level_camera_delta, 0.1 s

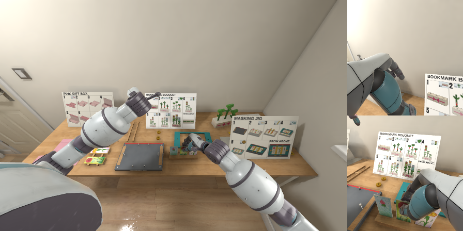R 70 637 411, -48 87 8, 2 -8 100, 0, tips 22 47 154, 30 67 155, 6 68 155. L -207 418 606, -1 83 55, 64 43 -63, 52, tips 21 -9 153, 21 -107 155, 9 -54 93. Base. Head 19 42. Camera 752, 0 66 75, 100 0 0

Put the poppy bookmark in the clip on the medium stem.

R500499500t500506498i500495498m500498499 L500500500500500500501t500500500i500500500m500500499 B500500500
